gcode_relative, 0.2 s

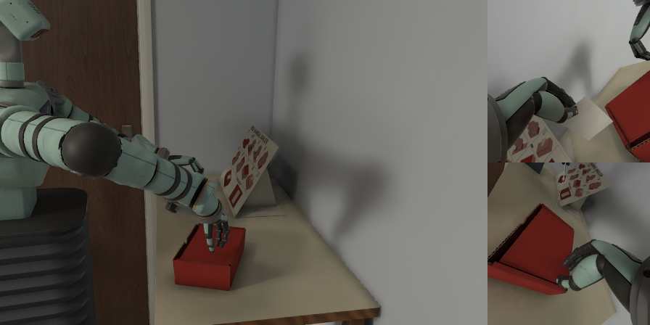R 481 -272 116, 0 1 -100, 72 70 0, 20, tips 13 23 104, 18 56 105, 3 56 105. L 484 -30 202, 53 -21 -82, -76 31 -57, 0, tips 13 -35 103, 17 -43 104, 4 -44 103. Base. Camera 244 -1177 610, 31 91 -28, 95 -31 3

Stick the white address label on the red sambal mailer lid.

T1 G91 G1 X-0.3 Y-0.9 Z-13.6 A-0.4 B0.1 C0.6 S20.4
T2 G91 G1 X6.9 Y-54.0 Z1.9 A0.0 B-0.4 C-1.7 S0.0
